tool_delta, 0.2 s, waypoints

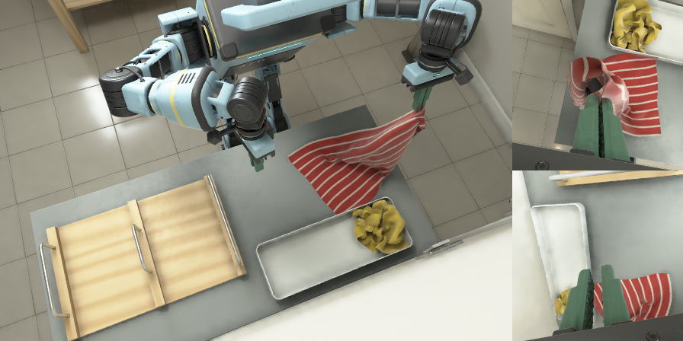R 37 871 344, 13 95 -27, -48 30 82, 10. L 446 841 502, 12 94 -32, -94 0 -35, 2. Base. Camera 1205, 4 94 35, 100 -4 0

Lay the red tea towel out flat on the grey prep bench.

R476502526496497484515 L500500500500500500498 B500500500
